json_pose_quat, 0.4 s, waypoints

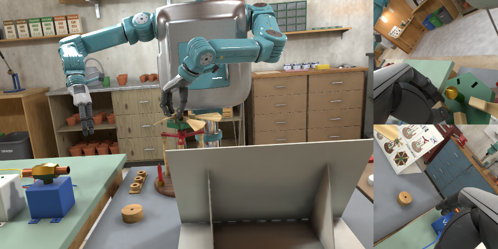R 458 -379 243, 0 1 -100, 93 37 0, 96, tips 15 -12 123, 21 106 124, 4 106 125. L 424 -101 257, 2 -7 -100, 50 87 -5, 8, tips 15 -36 124, 21 -59 125, 5 -59 124. Base. Camera 1400 2 469, -97 -7 -25, -5 100 -8
{"right": {"position": [0.458, -0.379, 0.243], "rotation": [0.001, -0.562, -0.827, -0.003], "gripper": 0.096, "thumb": [0.015, -0.012, 0.123], "index": [0.021, 0.106, 0.124], "middle": [0.004, 0.106, 0.125]}, "left": {"position": [0.424, -0.101, 0.257], "rotation": [0.018, 0.258, 0.966, -0.029], "gripper": 0.008, "thumb": [0.015, -0.036, 0.124], "index": [0.021, -0.059, 0.125], "middle": [0.005, -0.059, 0.124]}, "base": [0.000, 0.000, 0.000]}

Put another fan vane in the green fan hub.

{"right": {"index": [0.021, 0.106, 0.125], "middle": [0.004, 0.105, 0.125]}, "left": {"position": [0.422, -0.103, 0.251], "rotation": [0.011, 0.258, 0.966, -0.005], "gripper": 0.000, "thumb": [0.015, -0.045, 0.121], "index": [0.020, -0.054, 0.124], "middle": [0.005, -0.056, 0.123]}}
